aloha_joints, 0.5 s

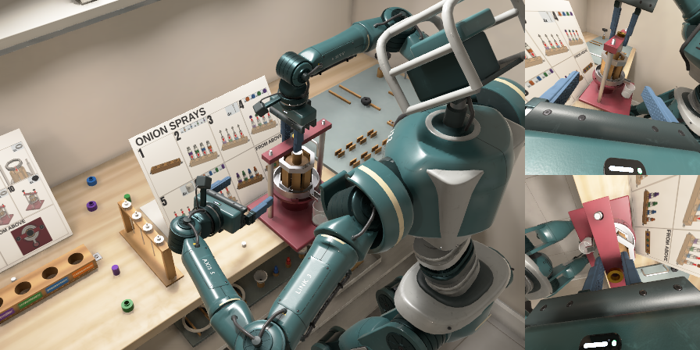R joints 112 -4 -91 85 -70 89 -2, 367 110 229, 3 -1 -100, 100 2 3, 30. L joints 131 113 -134 119 -30 65 -82, 327 282 203, 25 -95 -21, -97 -25 0, 109. Torso joints 395. Base. Camera -398 806 1057, 58 -46 -67, -64 -77 -3
[2.289, 1.970, -2.346, 2.072, -0.522, 1.137, -1.427, 0.99, 1.951, -0.067, -1.592, 1.491, -1.219, 1.561, -0.041, 0.27, 0.395, 0.000, 0.000, 0.000]

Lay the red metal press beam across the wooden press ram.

[2.288, 1.971, -2.346, 2.072, -0.522, 1.137, -1.427, 0.99, 1.946, -0.068, -1.597, 1.495, -1.224, 1.557, -0.038, 0.00, 0.395, 0.000, 0.000, 0.000]
